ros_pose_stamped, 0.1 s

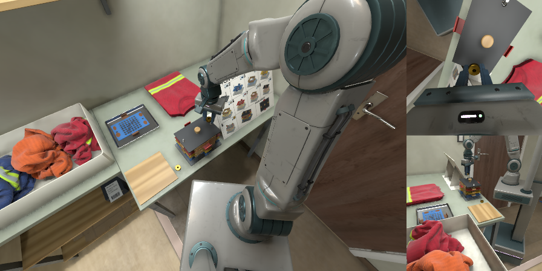R 421 174 173, 0 0 -100, 28 96 0, 25. Base. Head 6 57. Camera -7 157 702, 54 5 -84, 10 -100 0
pose: {position: {x: 0.4211, y: 0.1738, z: 0.1730}, orientation: {x: 0.143, y: 0.990, z: 0.000, w: 0.000}}
gripper: {position: 0.0251}
base: {forward: 0.0000, left: 0.0000, turn_left: 0.000}
head: {pan: 0.099, tilt: 1.000}

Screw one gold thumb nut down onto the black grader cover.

pose: {position: {x: 0.4264, y: 0.1676, z: 0.1685}, orientation: {x: 0.077, y: 0.997, z: 0.000, w: 0.000}}
gripper: {position: 0.0007}
